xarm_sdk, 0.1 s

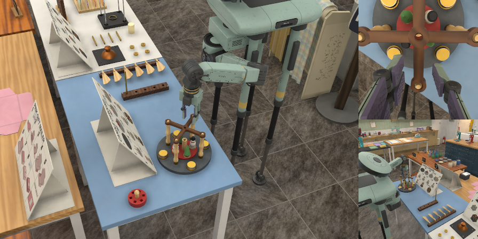R 533 382 196, 0 0 -100, 65 -76 0, 40. Base. Camera 1093 1553 1430, -29 -66 -70, -93 38 2
arm.set_servo_cartesian([532.9, 381.7, 196.2, -179.9, -0.1, 40.8])
arm.set_gripper_position(285)
base.move(0.0, 0.0, 0.0)

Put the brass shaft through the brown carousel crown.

arm.set_servo_cartesian([536.0, 374.1, 200.2, -180.0, -0.6, 40.8])
base.move(-0.1, 0.1, 0.0)
